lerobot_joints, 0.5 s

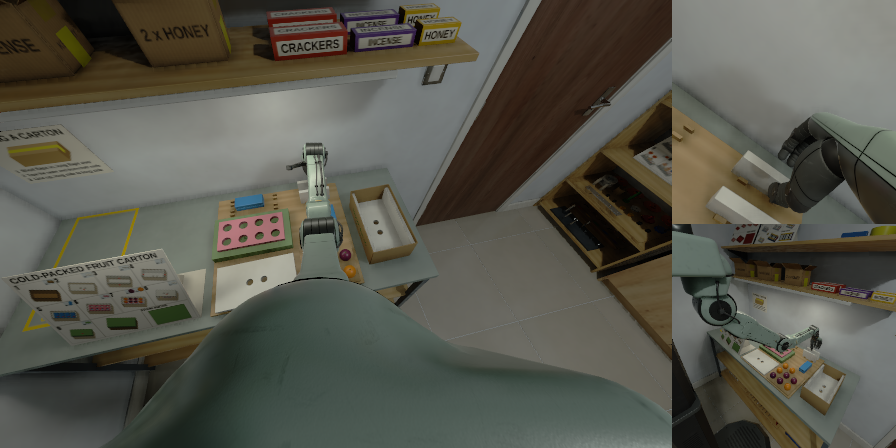R joints 6 45 50 4 -58 -8, 854 -46 115, 0 -1 -100, 100 2 0, 38, tips 20 27 149, 27 85 150, 5 85 150, -16 86 145. Torso joints 684. Base. Head -12 57. Camera 99 -14 871, 53 -11 -84, -20 -98 0
{"j1.pos": 5.8, "j2.pos": 44.5, "j3.pos": 50.1, "j4.pos": 4.5, "j5.pos": -58.1, "j6.pos": -8.0, "grip.pos": 33, "thumb_x.pos": 19.5, "thumb_y.pos": 27.5, "thumb_z.pos": 148.6, "index_x.pos": 27.0, "index_y.pos": 84.8, "index_z.pos": 149.7, "middle_x.pos": 5.3, "middle_y.pos": 84.8, "middle_z.pos": 150.0, "ring_x.pos": -16.2, "ring_y.pos": 85.7, "ring_z.pos": 145.5, "t1.pos": 684.2, "forward.pos": 0.0, "left.pos": 0.0, "turn_left.pos": 0.0, "pan.pos": -11.6, "tilt.pos": 57.3}

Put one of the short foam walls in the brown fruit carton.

{"j1.pos": 6.0, "j2.pos": 44.9, "j3.pos": 44.6, "j4.pos": 5.0, "j5.pos": -52.6, "j6.pos": -8.7, "grip.pos": 33, "thumb_x.pos": 19.5, "thumb_y.pos": 27.8, "thumb_z.pos": 148.6, "index_x.pos": 26.9, "index_y.pos": 84.9, "index_z.pos": 149.8, "middle_x.pos": 5.3, "middle_y.pos": 85.4, "middle_z.pos": 149.7, "ring_x.pos": -16.3, "ring_y.pos": 85.6, "ring_z.pos": 145.5, "t1.pos": 684.2, "forward.pos": 0.2, "left.pos": 0.0, "turn_left.pos": 0.0, "pan.pos": -11.7, "tilt.pos": 57.2}
